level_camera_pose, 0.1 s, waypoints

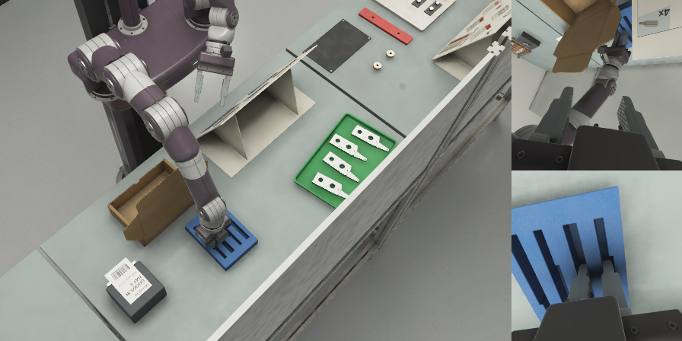R -64 1548 631, 1 100 0, -72 1 -70, 17. L -79 1229 908, -16 61 -77, 98 18 -6, 59. Base. Camera 1578, 3 87 49, 100 -4 0
R484887408501600500428501430017 L480807477484561423598518494059 B500500500

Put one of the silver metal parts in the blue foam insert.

R484887408501600500428501430011 L480807477484561422598518494056 B501499501
